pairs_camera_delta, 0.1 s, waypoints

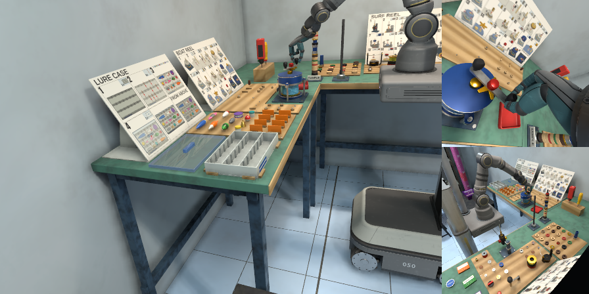R 339 -390 1396, 13 90 42, -73 -20 66, 7, tips 13 25 104, 13 51 106, 5 37 55. Base. Camera 1223, -11 -90 -42

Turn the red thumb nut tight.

position x=-1 y=+0 z=+1 rotation rx=-0.3 ry=-2.2 rz=-1.0 grip=-7 thumb thumb_x=+0 thumb_y=+4 thumb_z=-1 index index_x=+1 index_y=-8 index_z=-2 middle middle_x=+0 middle_y=+0 middle_z=-1 | base forward=+0 left=+0 turn_left=+0.0
